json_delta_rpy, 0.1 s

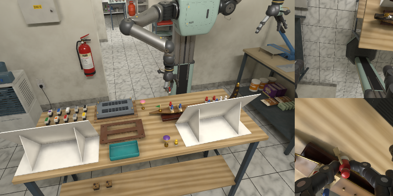R 408 -290 145, 1 3 -100, -66 75 1, 11, tips 0 -14 145, 23 79 145, 0 15 146, -23 78 145. L 418 342 496, 0 0 -100, 0 -100 0, 126, tips 0 76 145, 23 -102 129, 0 -74 147, -23 -102 129. Base. Camera 1442 -633 850, -80 15 -58, 20 98 -3

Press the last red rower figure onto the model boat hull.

{"right": {"position": {"x": 5.2, "y": 3.6, "z": 1.4}, "rotation": {"roll": 0.1, "pitch": 0.3, "yaw": -4.0}, "grip": 0.00}}
